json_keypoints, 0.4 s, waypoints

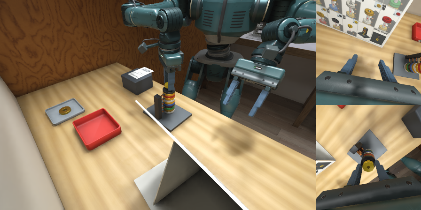R 512 -100 146, 0 0 -100, -78 -63 0, 39. L 574 139 160, 54 -20 -82, -35 -94 0, 62. Base. Camera 981 94 443, -70 -36 -62, -44 90 -3
{"right": {"points": [512.4, -99.6, 265.7, 535.1, -81.2, 145.6, 489.3, -118.4, 145.7]}, "left": {"points": [509.5, 162.4, 258.7, 559.6, 99.9, 160.3, 588.4, 177.1, 160.4]}, "base": [0.0, 0.0, 0.000]}

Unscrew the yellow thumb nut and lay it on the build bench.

{"right": {"points": [512.2, -99.7, 265.2, 540.5, -106.5, 145.1, 483.1, -92.8, 145.3]}, "left": {"points": [509.7, 162.3, 258.8, 559.6, 99.8, 160.3, 588.4, 177.0, 160.4]}, "base": [0.0, -0.1, 0.000]}
